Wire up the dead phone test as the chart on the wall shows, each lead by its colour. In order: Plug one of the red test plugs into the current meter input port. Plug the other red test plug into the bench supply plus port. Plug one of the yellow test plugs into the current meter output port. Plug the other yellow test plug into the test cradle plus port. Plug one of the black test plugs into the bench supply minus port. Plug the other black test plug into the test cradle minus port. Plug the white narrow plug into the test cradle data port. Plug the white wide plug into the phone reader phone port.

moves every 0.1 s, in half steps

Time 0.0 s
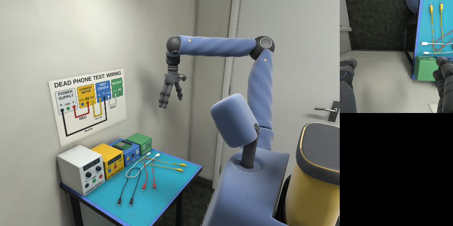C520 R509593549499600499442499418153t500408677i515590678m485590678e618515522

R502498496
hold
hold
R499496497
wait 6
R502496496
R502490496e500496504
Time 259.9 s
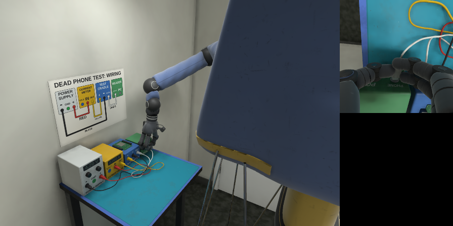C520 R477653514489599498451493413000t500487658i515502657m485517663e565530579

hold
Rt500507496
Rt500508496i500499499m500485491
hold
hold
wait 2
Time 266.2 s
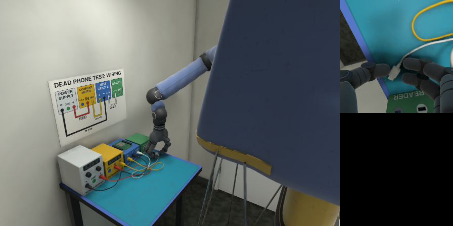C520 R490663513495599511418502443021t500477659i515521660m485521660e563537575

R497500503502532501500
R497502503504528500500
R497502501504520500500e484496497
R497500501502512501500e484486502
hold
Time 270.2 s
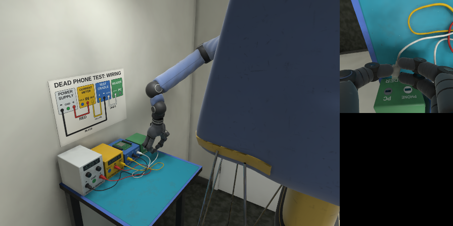C520 R485654513490599511431501427008t500483659i515511660m485515661e558526578

R479494493499470502500
R482496492499470502500
R482496496499474502500
R481498498499478502500
R482498501499486502500i500497498m500494497
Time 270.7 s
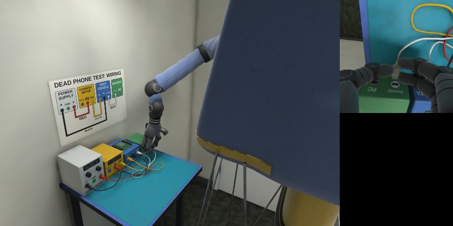C520 R479654512486599508451500413008t500483659i515511660m485515661e558525578

R486496502499492502500
R490496502
R495498502
R498498499
hold
hold
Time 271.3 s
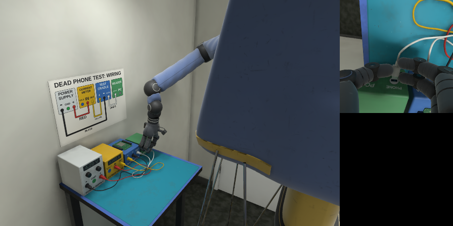C520 R477654513485599507452499412008t500483659i515511660m485515661e558524578

R499496497
R498494499
hold
R497496501
R496498500
hold
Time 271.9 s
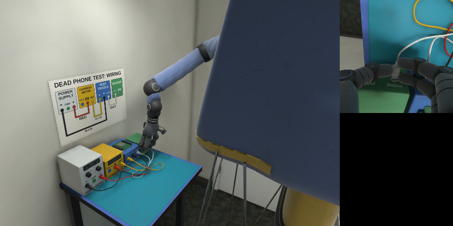C520 R476653514485599507452499412008t500483659i515511660m485515661e558524578

R499498497
hold
hold
R498496499
R497494501
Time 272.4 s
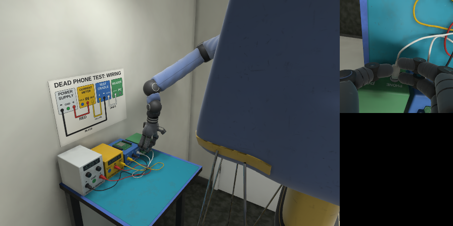C520 R476654514485599507452499412007t500483659i515511659m485515661e558524578

R496494500
R496496500
R496498500i500500501m500493496e494494499
R495498502i500499500
R495496502
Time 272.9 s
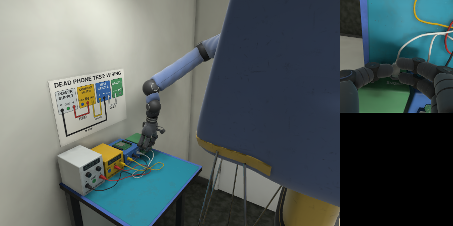C520 R475653514485599507452499412007t500483659i515509659m485515661e557523578

R495496502
hold
hold
R498496499505500504500
R498496499507500508500t500504498
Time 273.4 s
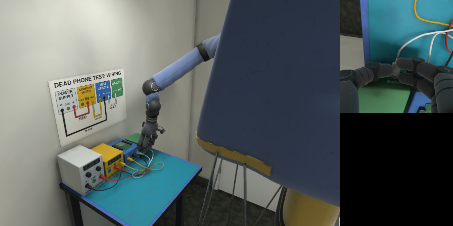C520 R475653515484598508452500412006t500483659i515508658m485515661e557523578

R498498499507500510500i500501501
R498498499507500510500t500504499
R498496499508500510500t500503499m500494497
R498496499508500512500i500502502
R496496498508500512500t500504497i500501501m500496499
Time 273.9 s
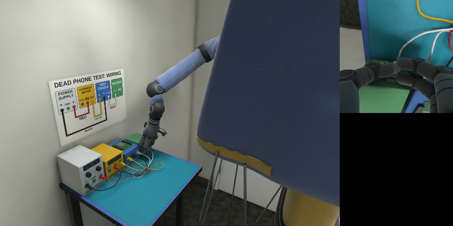C520 R474653515476596514452501412003t500485659i515509659m485510658e560525579

R499496497507500510500t500503498i500499500
R499496497507500510500t500501499i500499500m500500501
R498496499505500509500t500501500
hold
Rt500501500m500499500
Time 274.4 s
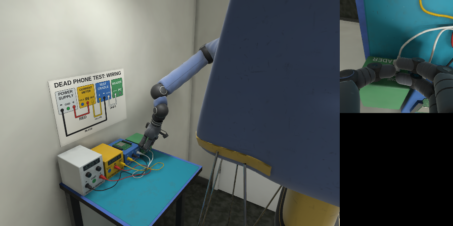C520 R474653515469593518453501412000t500488657i515509659m485510659e563527579

R498496499t500501500i500499500
hold
Rt500501500m500499500
R499494497t500501500i500499500m500498500
R501490498
R505492494494500499500t500498500i500502500m500501500
R510496492485496495500t500494501i500507501m500506501
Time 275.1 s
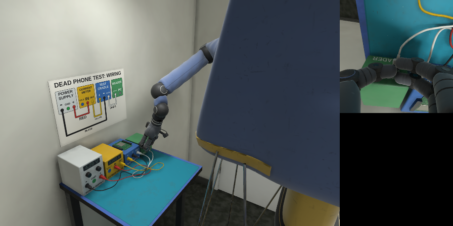C520 R474652515469594517452500412000t500489657i515508659m485508659e564526580

R516500489478494495500t500492501i500510501m500510501
R515500487476494496500t500493501i500509501
R515502487476494496500
R511500490478494495500e536490507
R508498493
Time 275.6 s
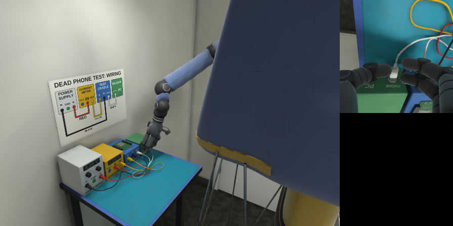C520 R478653512473596496457484411016t500480658i515518660m485518660e574525582

hold
hold
hold
R502500496
R504504495
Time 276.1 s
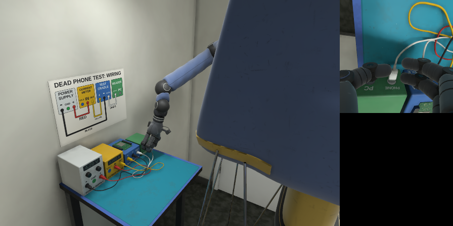C520 R478653511474596494457483411016t500480658i515518660m485518660e575524582

R504506495
R502506496
R500504496
R499502497
R499500497
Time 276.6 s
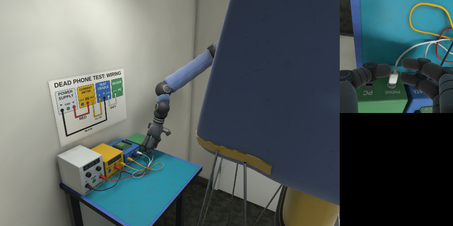C520 R479655511474596494457483411016t500480658i515518660m485518660e575525582

hold
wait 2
R501498498t500506500i500495500m500495500
hold
Rt500505500i500495500m500495500
Rt500504500i500495500m500495500
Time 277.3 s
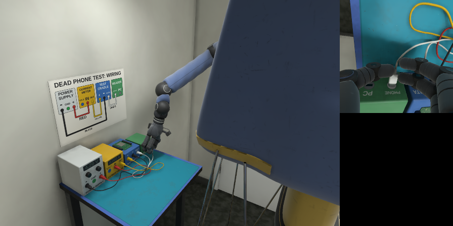C520 R479655511474596494457483411005t500486658i515513660m485513660e575526582

Ri500495500m500495500
Rt500498500i500495500m500499500
Rt500500499i500500499m500498498
Rt500502498i500500499m500497498
R498498499t500503498i500500499m500497498
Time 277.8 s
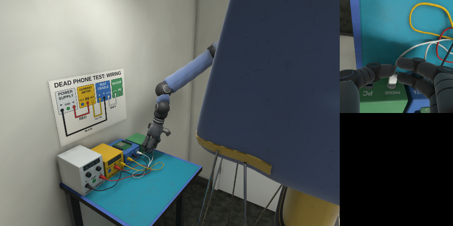C520 R479655511474596494457483411003t500486658i515510659m485512661e575526582

R496498500m500496498
Rt500503499
R496496500
R496496500i500499500
Rt500501500
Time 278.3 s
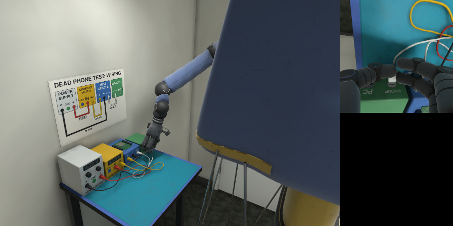C520 R478655512474596494457483411000t500489657i515509659m485510660e575526582

hold
Ri500499500
Rm500497499
R501498498m500498499
R501496498t500496501i500504500m500502500
R503496497t500492502i500509501m500507500
R508496497t500491502i500510501m500508500
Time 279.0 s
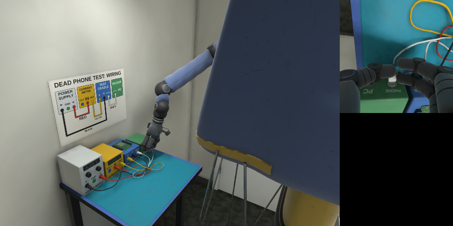C520 R478655512474596495457483411003t500487657i515512659m485512660e575525582

Rt500492502
Ri500503500
R502498496t500499500
hold
hold
R502498496
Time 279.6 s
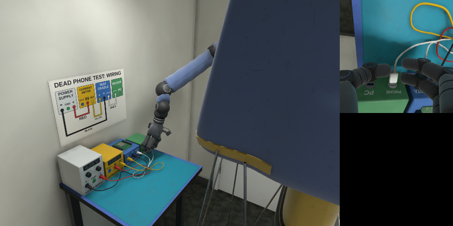C520 R479655512474596494457483411016t500480659i515518660m485518660e576526582

R503500497
R504502495
R502502495
R501500494
R498500495
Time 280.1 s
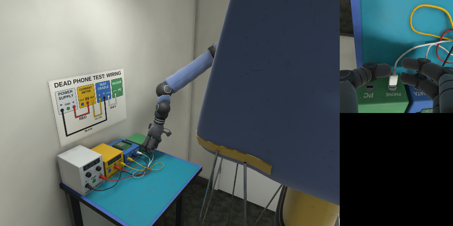C520 R479656511474596494457483411016t500480659i515518660m485518660e576526582

R498498495
R498498495
R498498495
R498498495
hold
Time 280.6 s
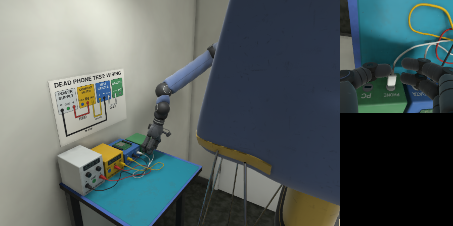C520 R479656510474596494457483411016t500480659i515518660m485518660e575527582

R499498497
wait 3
R499496497
R498496499
R496496500
R496496498
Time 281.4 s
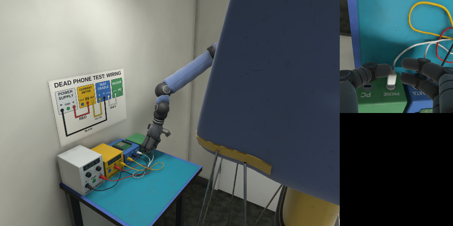C520 R478656511474596494457483411016t500480659i515518660m485518660e575527581

R497494497
R497494497
R497492497
R497492497
R499492497t500501500
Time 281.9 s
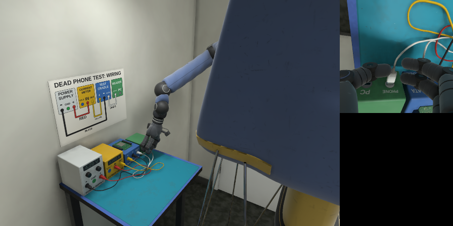C520 R477655511474596494457483411016t500480659i515518660m485518660e574526581

hold
hold
R499496497
hold
hold
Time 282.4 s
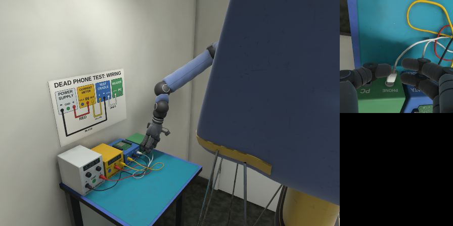C520 R477654511474596494457483411015t500480659i515518660m485518660e574526582

Rt500500499
hold
R500496500
R499496502
R497496501
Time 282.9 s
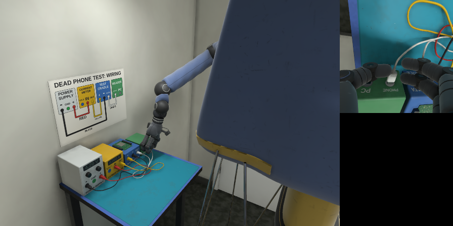C520 R477654511474596494457483411015t500480658i515518660m485518660e574526582

R497496501e501492503
R497496503
Rt500500501
R495498502
R493498501
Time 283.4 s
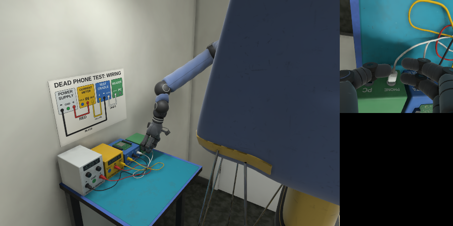C520 R478654512474596495457483411016t500480658i515518660m485518660e574525582

hold
hold
R492496499
hold
hold
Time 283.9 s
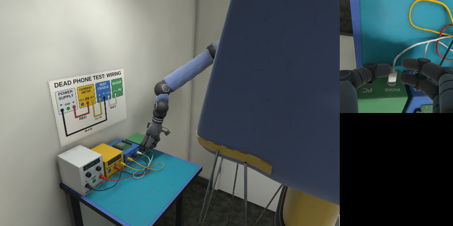C520 R477655512474596495457483411016t500480659i515518660m485518660e574525582

R489496500
hold
R487494499
R487494501
R487494501t500502499
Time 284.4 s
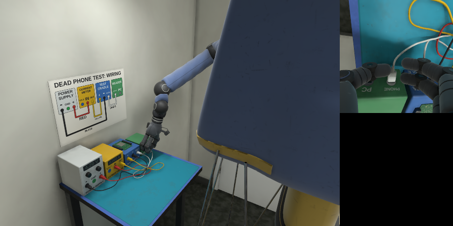C520 R477655512474596495457483411017t500479659i515518660m485518660e573525582

hold
hold
R492494499
R491492500
Rt500502499
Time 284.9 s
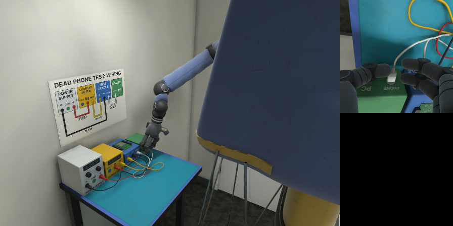C520 R476654512474596494457483411016t500480659i515518660m485518660e573525582

R490492502
R488494501
R488494501
Rt500502500
hold
Rt500503500
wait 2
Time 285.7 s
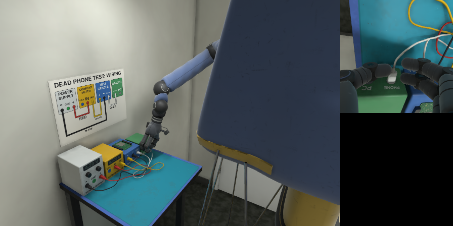C520 R476654512474596494456483412015t500480659i515518660m485518660e573525582

R491494500
R494494499t500502499
R497496497
R500498496
R503498497
R504498500
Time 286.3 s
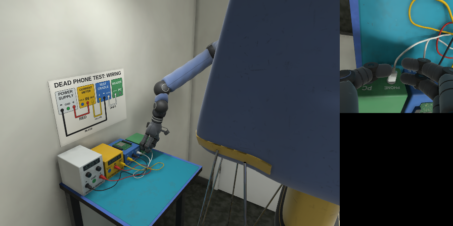C520 R477654512474596495457483411014t500482658i515518660m485518660e574525582

R504498500t500501499
R504498502t500499500
R501496503
R498496504
R495498502t500499500
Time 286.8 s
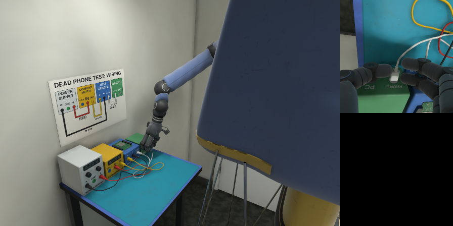C520 R477654513474596494457483411015t500481658i515518660m485518660e575525582

R493500501
R494498499
R496496500500500500500
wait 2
R501498498
hold
